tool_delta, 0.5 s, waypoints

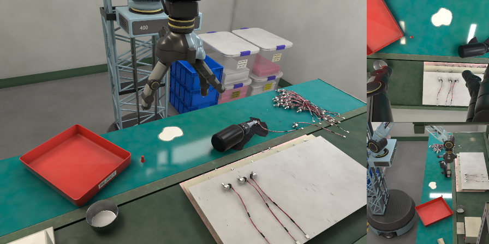R 5 358 588, 0 100 0, 89 0 46, 152, tips 0 -89 176, 30 121 160, 0 86 179, -30 121 160. Camera 633, 4 61 80, 100 -6 0

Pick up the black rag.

R545594548500500500466t500516500i500503498m500480500r500503498
